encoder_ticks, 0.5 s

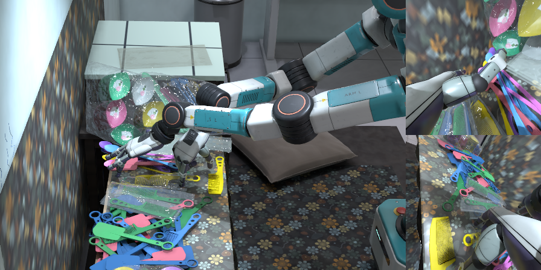R joints 69 13 -46 76 38 -72 0, 695 -3 18, -12 -10 -99, 76 63 -16, 60, tips 15 -10 122, 16 94 121, 6 36 87, -8 32 79, -18 32 71. L joints 93 -2 -78 31 43 -45 38, 843 -8 28, 3 4 -100, -99 12 -2, 65, tips 114 -42 49, 27 -140 92, 4 -105 123, -13 -106 120, -38 -121 81. Torso joints 30. Camera 739 1509 1110, -4 -84 -54, -100 3 3
2836,2191,1519,2911,2481,1224,2049,60,15,-10,122,16,94,121,6,36,87,-8,32,79,-18,32,71,3109,2024,1162,2395,2536,1532,2478,65,114,-42,49,27,-140,92,4,-105,123,-13,-106,120,-38,-121,81,30

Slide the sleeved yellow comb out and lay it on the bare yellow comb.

2843,2203,1525,2946,2489,1184,2061,62,15,-10,122,16,100,119,6,36,87,-9,32,79,-18,33,71,3087,2073,1150,2498,2495,1505,2541,65,114,-42,49,27,-140,92,3,-105,123,-13,-105,119,-38,-121,81,30
